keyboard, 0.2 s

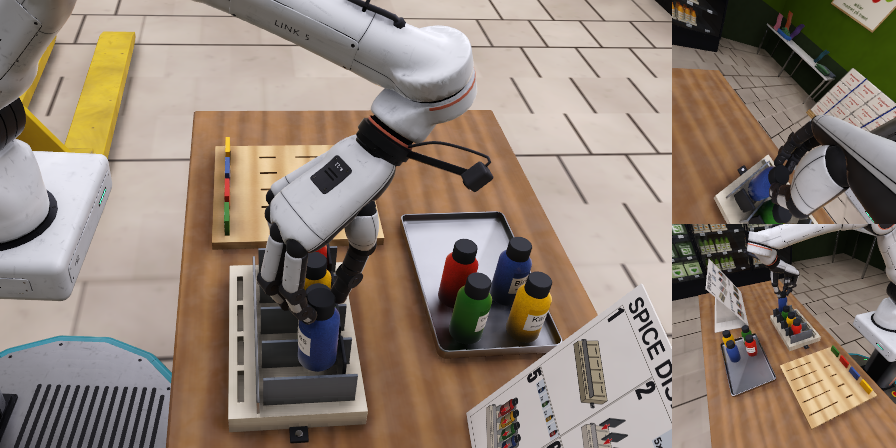R 18 611 576, 0 100 -1, -87 -1 -49, 25, tips 21 41 176, 33 88 178, 8 86 177, -14 61 80, -31 59 72. Base. Camera 1644, 4 65 76, 100 -6 0

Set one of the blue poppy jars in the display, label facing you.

> d1 f12 x15
